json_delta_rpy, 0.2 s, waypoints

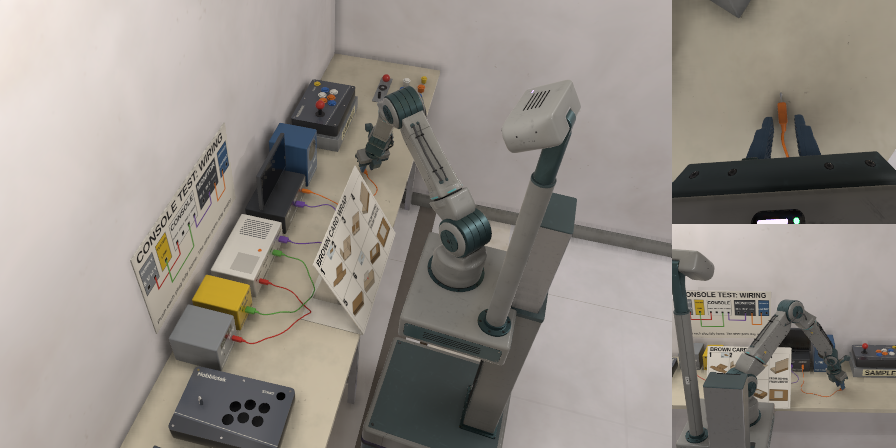R 470 -452 33, 26 -30 -92, -75 -66 0, 26. Base. Camera 28 1195 1505, 22 -66 -72, -94 -33 1

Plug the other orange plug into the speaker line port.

{"arm": {"position": {"x": 2.0, "y": -1.4, "z": -5.9}}}
